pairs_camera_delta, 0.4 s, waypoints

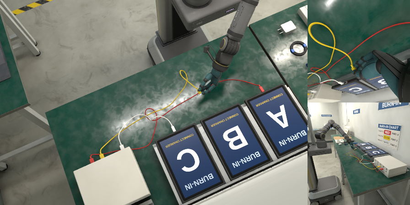R 196 -51 1304, -74 67 2, 45 47 76, 1, tips 14 33 103, 19 48 105, 6 47 105. Base. Camera 2081, -7 -33 -94

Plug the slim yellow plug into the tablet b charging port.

position x=+53 y=+25 z=+0 rotation rx=+11.0 ry=-18.7 rz=+2.3 grip=-1 thumb thumb_x=+1 thumb_y=+15 thumb_z=-6 index index_x=-1 index_y=-9 index_z=-3 middle middle_x=-1 middle_y=-8 middle_z=-4 | base forward=+0 left=+0 turn_left=+0.0
